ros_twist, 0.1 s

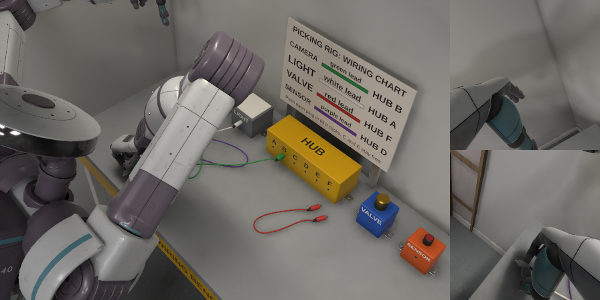R 408 200 16, 0 1 -100, -12 99 1, 0, tips 24 42 133, 27 70 135, 9 55 79. L 757 517 275, 1 0 -100, 0 -100 0, 119, tips 22 14 152, 30 -130 154, 6 -130 154. Base. Camera -36 -740 1209, 44 50 -74, 75 -66 0

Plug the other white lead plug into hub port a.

right_twist: {linear: {x: 0.032, y: -0.049, z: 0.156}, angular: {x: 0.06, y: 0.05, z: 0.97}}
right_gripper: {position: 0.000}
right_thumb: {thumb_x: 0.000, thumb_y: 0.000, thumb_z: 0.000}
right_index: {index_x: 0.000, index_y: 0.000, index_z: 0.000}
right_middle: {middle_x: 0.000, middle_y: 0.000, middle_z: 0.000}
left_twist: {linear: {x: 0.000, y: 0.000, z: 0.000}, angular: {x: 0.00, y: 0.00, z: 0.00}}
left_gripper: {position: 0.119}
left_thumb: {thumb_x: 0.000, thumb_y: 0.000, thumb_z: 0.000}
left_index: {index_x: 0.000, index_y: 0.000, index_z: 0.000}
left_middle: {middle_x: 0.000, middle_y: 0.000, middle_z: 0.000}
cmd_vel: {linear: {x: 0.000, y: 0.000}, angular: {z: 0.00}}
